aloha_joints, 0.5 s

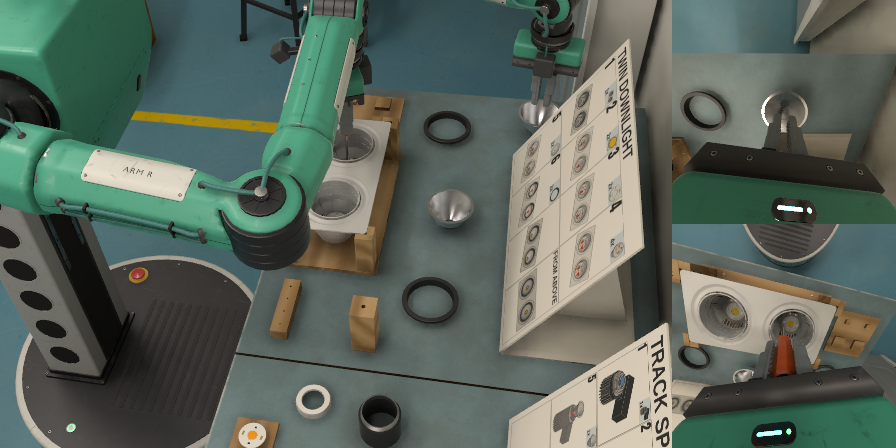R joints 87 9 -82 100 -91 99 67, 490 70 950, -1 -1 -100, -39 92 0, 25. L joints 84 20 -79 42 -100 91 -78, 806 252 881, 0 0 -100, 98 -17 0, 9. Torso joints 568. Base. Camera 738 -957 1868, -18 65 -74, 98 19 -6
[1.459, 0.351, -1.383, 0.739, -1.750, 1.592, -1.368, 0.09, 1.516, 0.163, -1.425, 1.740, -1.593, 1.720, 1.173, 0.22, 0.568, 0.000, 0.000, 0.000]

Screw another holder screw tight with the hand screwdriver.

[1.459, 0.351, -1.383, 0.739, -1.750, 1.592, -1.368, 0.09, 1.526, 0.164, -1.437, 1.748, -1.595, 1.713, 0.314, 0.00, 0.568, 0.000, 0.000, 0.000]
